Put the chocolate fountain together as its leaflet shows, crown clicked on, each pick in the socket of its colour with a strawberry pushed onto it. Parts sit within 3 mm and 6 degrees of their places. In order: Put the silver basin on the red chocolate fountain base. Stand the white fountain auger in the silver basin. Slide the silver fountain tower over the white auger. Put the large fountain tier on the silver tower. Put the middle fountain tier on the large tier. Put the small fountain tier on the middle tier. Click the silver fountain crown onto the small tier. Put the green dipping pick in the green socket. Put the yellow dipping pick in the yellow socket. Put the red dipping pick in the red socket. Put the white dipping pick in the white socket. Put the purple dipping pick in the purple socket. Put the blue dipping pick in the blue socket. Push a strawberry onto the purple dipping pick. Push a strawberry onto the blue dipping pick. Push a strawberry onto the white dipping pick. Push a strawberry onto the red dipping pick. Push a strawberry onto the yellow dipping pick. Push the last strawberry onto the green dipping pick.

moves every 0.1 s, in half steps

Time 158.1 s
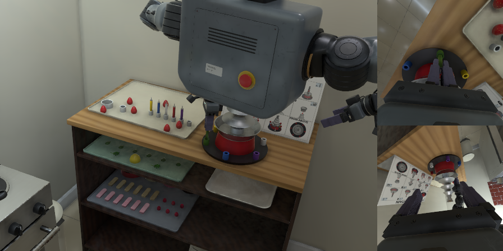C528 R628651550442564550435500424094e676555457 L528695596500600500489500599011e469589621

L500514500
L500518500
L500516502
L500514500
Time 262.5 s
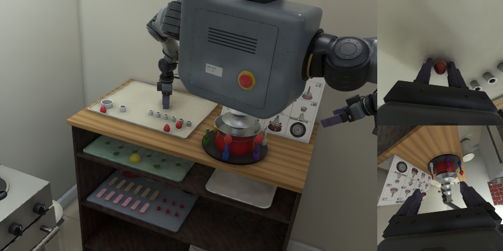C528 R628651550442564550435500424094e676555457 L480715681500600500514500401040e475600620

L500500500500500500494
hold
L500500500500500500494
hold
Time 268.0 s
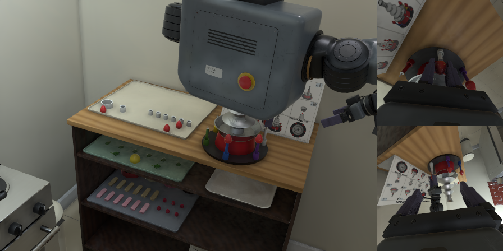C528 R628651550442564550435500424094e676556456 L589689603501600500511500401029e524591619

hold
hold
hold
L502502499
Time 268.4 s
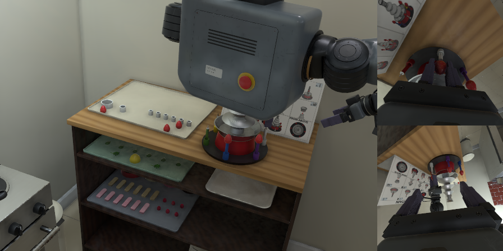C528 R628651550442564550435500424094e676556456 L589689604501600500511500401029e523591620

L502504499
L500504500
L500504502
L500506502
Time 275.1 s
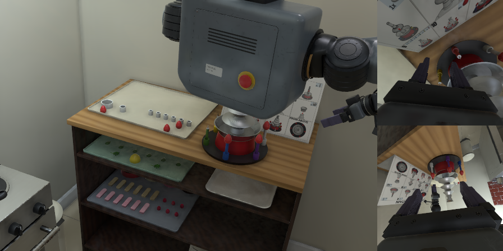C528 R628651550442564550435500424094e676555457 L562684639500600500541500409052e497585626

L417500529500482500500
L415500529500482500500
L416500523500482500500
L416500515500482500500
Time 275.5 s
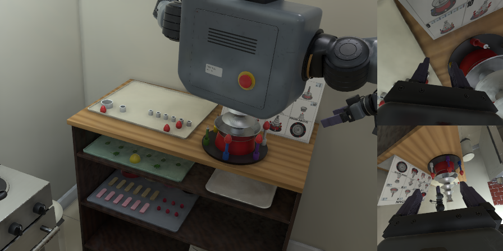C528 R628651550442564550435500424094e676555457 L541684646500600500554500416052e480584625

L415502512500484500500e428488485
L411502509500486500500
L413502510500486500500
L416504508500486500500
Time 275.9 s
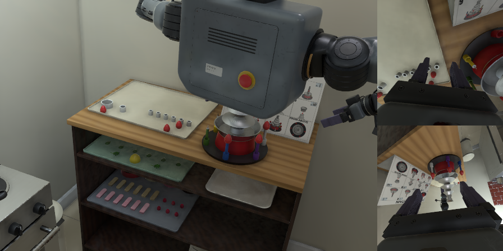C528 R628651550442564550435500424094e676555457 L524684648500600500563500422052e464582621

L416504506500486500500
L413504504500486500500
L413502504500486500500
L414502508500486500500
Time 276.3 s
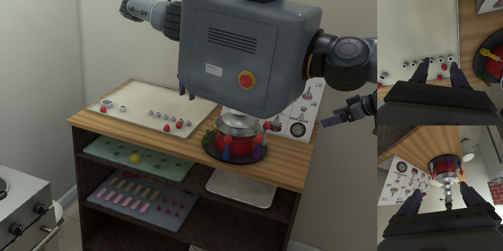C528 R628651550442564550435500424094e676555457 L505685649500600500571500429052e450581614

L416504508500486500500
L416504508500486502500
L414504506500486502500
L412504505500486500500
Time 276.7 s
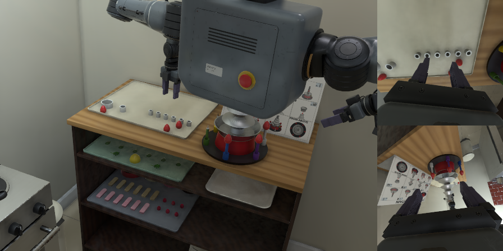C528 R628651550442564550435500424094e676555457 L486686650499600500578501437052e440580607

L406504506500486500500
L404504506500486500500
L408506506500490500500
L410508507500492500500
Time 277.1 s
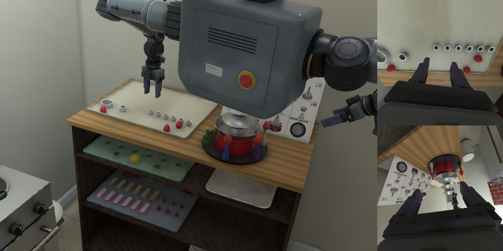C528 R628651550442564550435500424094e676555457 L463687652500600500584500446052e432578600

L412510505500492500500
L414512506500492500500
L414514506500492500500
L414512506500492500500
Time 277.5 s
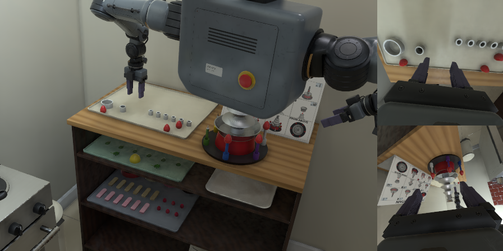C528 R628651550442564550435500424094e676555457 L446689653500600500587500450052e428577596

L414512506500494500500
L412510505502494500500
L410510505502492500500
L413510504500492500500
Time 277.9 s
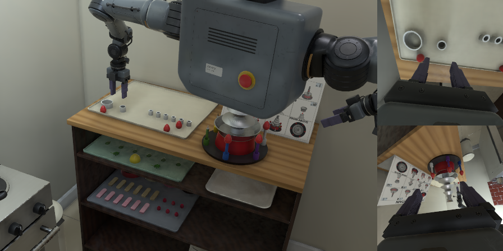C528 R628651550442564550435500424094e676555457 L424692654500600500590500456052e427577594

L417514504500494500500
L423522504500494502500
L444536501500496502500
L470546503
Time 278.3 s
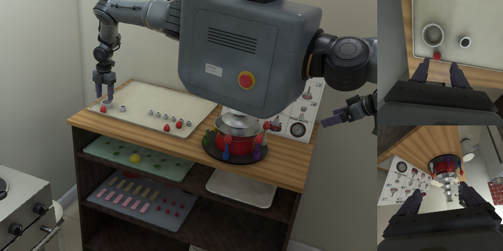C528 R628651550442564550435500424094e676555457 L410698655500600499591500459052e431581598

L485544503
L491532502
L496516501
hold
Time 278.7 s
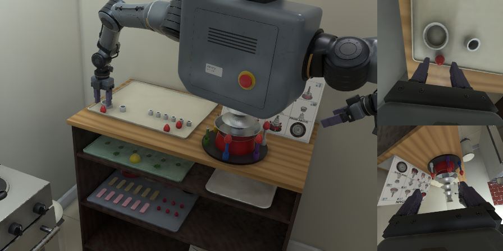C528 R628651550442564550435500424094e676555457 L408704655500600499591500459052e434586601

hold
hold
L500502500
L500508500
L500514502
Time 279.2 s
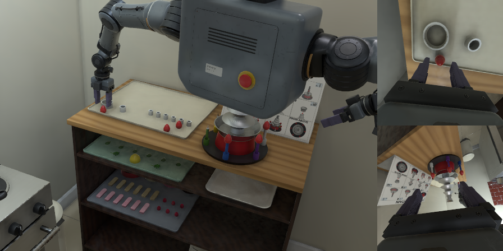C528 R628651550442564550435500424094e676555457 L408705655500600500591500459052e435587601

L500518502
L502524500
L500528498
L500526498
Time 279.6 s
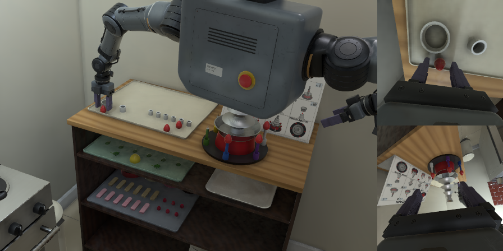C528 R628651550442564550435500424094e676555457 L408711656500600499591500459052e437591603

L500520500
L500516502
L498510501
L500506500
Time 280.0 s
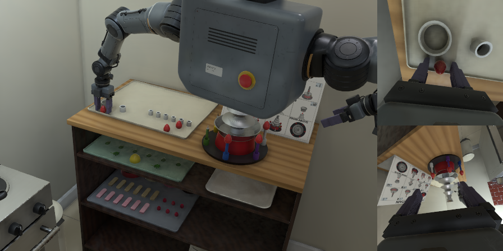C528 R628651550442564550435500424094e676555457 L408714656500600500591500459052e439594603

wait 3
L500500500500500500494
L500502500
hold
hold
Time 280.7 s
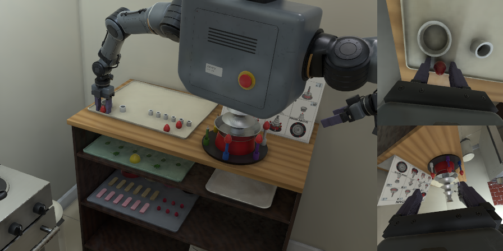C528 R628651550442564550435500424094e676555457 L408714656500600500591500459046e440595603

L500500500500500500494
hold
L500500500500500500494
hold
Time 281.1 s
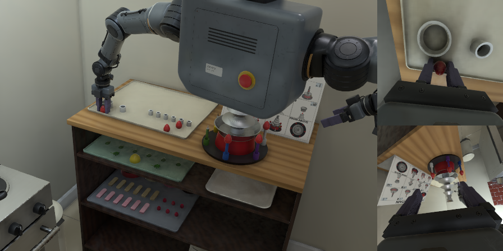C528 R628651550442564550435500424094e676555457 L408714656500600500591500459034e440595603

L500500500500500500494
hold
L500500500500500500494
hold
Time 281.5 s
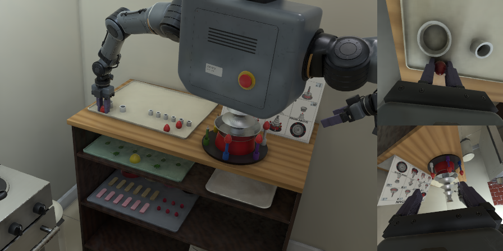C528 R628651550442564550435500424094e676555457 L408714656500600500591500459029e440595603

L498500500500500500494
hold
L500500500
hold
L500494500
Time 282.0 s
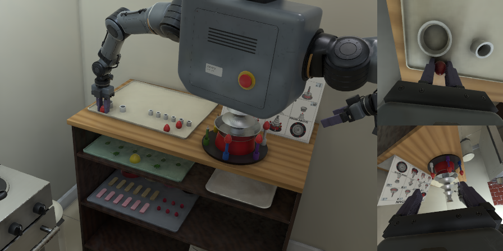C528 R628651550442564550435500424094e676555457 L408714656500600500591500459028e440595603

L500482502
L500466502
L502452500
L516442500502498499500
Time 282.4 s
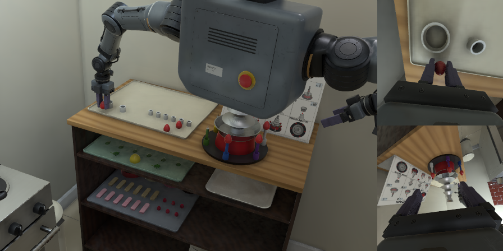C528 R628651550442564550435500424094e676555457 L408707656499600500591501459028e436589602

L539436499
L560442498
L570456499
L577468496
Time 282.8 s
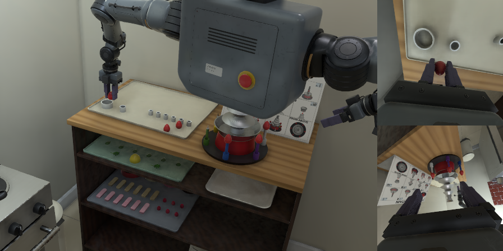C528 R628651550442564550435500424094e676555457 L420695656500600501591501460028e429579596

L580474493
L583482489
L583492489
L584496492
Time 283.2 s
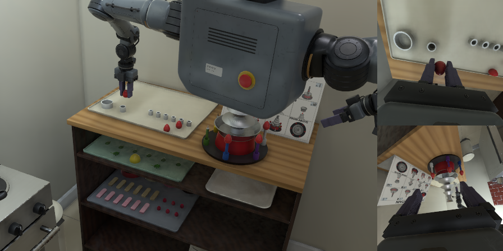C528 R628651550442564550435500424094e676555457 L438691653500600501592501460028e427577594

L587494496
L585490496
L586488492
L585490490
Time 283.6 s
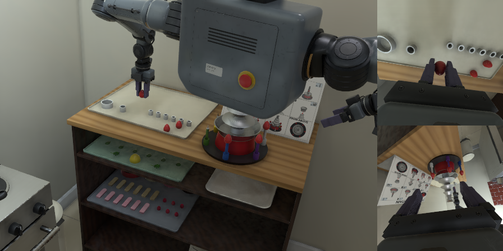C528 R628651550442564550435500424094e676555457 L454689652500600501592500460028e429577597

L585494490
L586496492
L586498494
L586498494
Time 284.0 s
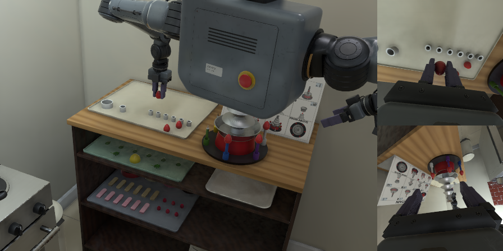C528 R628651550442564550435500424094e676555457 L476688650500600501592500460028e434580602

L588494493e539508536
L588492493
L585490496
L580494491
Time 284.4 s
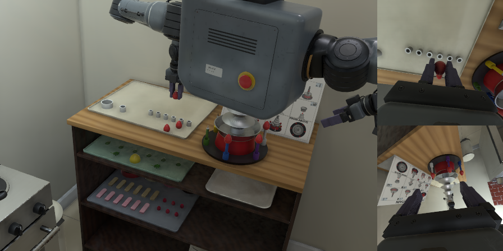C528 R628651550442564550435500424094e676555457 L495686649500600501592500460028e443582609

L583494489
L585496490
L586494492
L588494495
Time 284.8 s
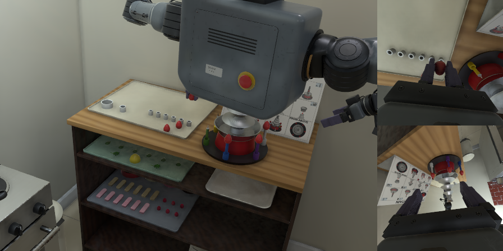C528 R628651550442564550435500424094e676555457 L513685646500600501592500460028e454585616

L588498495
L588500493
L589496491
L587496488e573504520
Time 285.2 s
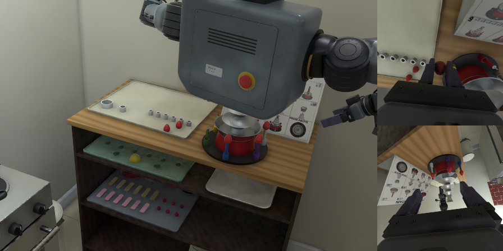C528 R628651550442564550435500424094e676555457 L533684645500600501592500460028e469588622

L587498482500502500500e574504518
L584502477e571508513
L579504472
L578504467
